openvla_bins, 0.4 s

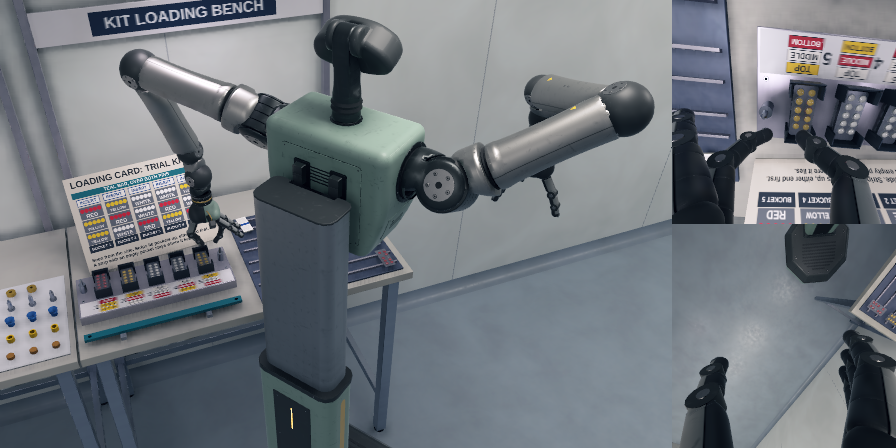R 480 -58 1605, -1 80 60, -83 -34 44, 126, tips 0 -75 145, 23 74 147, 0 74 147, -23 74 147. L -390 49 1950, 0 80 60, -92 23 -30, 26, tips 0 23 145, 23 -97 134, 0 -21 147, -23 -100 131. Base. Camera 1312, 1 -80 -60

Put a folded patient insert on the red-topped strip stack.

129 128 128 128 128 128 255 128 128 128 128 128 128 128 128 128 128 128 128 173 96 170 128 121 124 66 128 128 128 128 125 124 128 128 128 128 129 129 128 128 128
